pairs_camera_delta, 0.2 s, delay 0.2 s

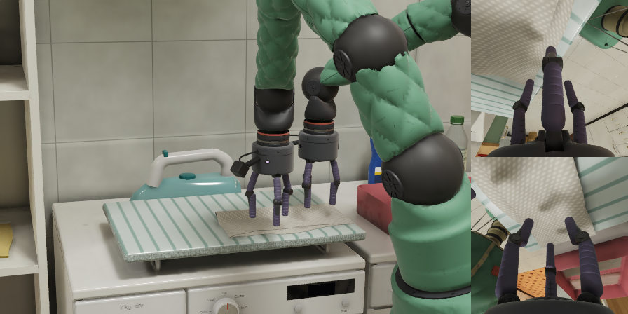R 172 89 1673, -1 97 24, -40 -22 89, 56. L 71 115 1563, -1 97 24, 95 8 -29, 64. Camera 592, 1 -97 -24

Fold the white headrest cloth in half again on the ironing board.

R: position x=-70 y=-26 z=+39 rotation rx=+0.2 ry=+2.3 rz=+0.6 grip=+15 | L: position x=+24 y=-17 z=+11 rotation rx=+0.1 ry=-4.0 rz=-1.0 grip=+12
